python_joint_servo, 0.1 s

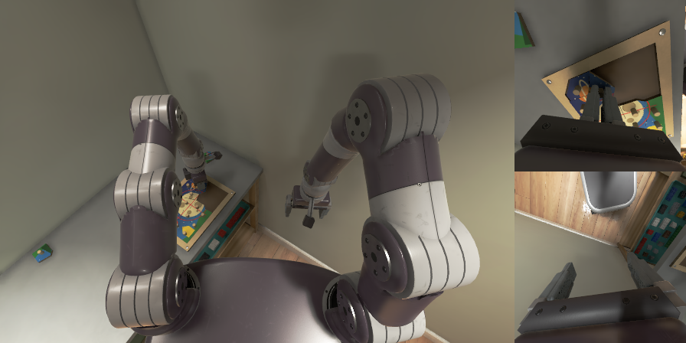R joints -14 17 27 123 0 13 14, 328 -123 922, 0 0 -100, 0 100 0, 94. L joints 7 64 2 94 -9 21 117, 480 257 795, -3 6 -100, -90 -44 0, 11. Torso joints 738. Base. Camera 14 5 1602, 56 3 -83, 6 -100 0
right.servo_j([-0.240, 0.291, 0.477, 2.153, -0.001, 0.220, 0.241])
right.gripper.move(0.094)
left.servo_j([0.129, 1.124, 0.031, 1.640, -0.165, 0.368, 2.048])
left.gripper.move(0.011)
torso.move(0.738)
base.move(0.000, 0.000, 0.000)

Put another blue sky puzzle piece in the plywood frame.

left.servo_j([0.132, 1.134, 0.031, 1.630, -0.166, 0.367, 2.046])
left.gripper.move(0.000)
